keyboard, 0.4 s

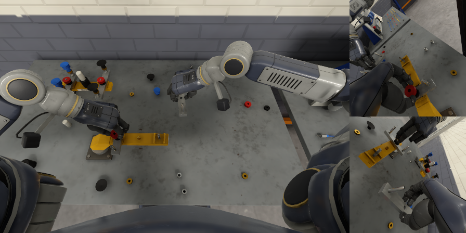R 22 442 335, -6 96 28, -100 -5 -5, 20, tips 15 27 124, 24 63 125, 6 61 124, -10 42 56, -22 41 51. L -192 443 192, 0 100 1, -100 0 1, 22, tips 15 -27 124, 24 -63 126, 6 -65 125, -10 -43 56, -22 -42 51. Base. Head 0 60. Camera 589, 0 87 50, 100 0 0

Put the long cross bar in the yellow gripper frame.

R> a44 r17 s83 i1 j1 x15 index 0 -1 0 L> x15
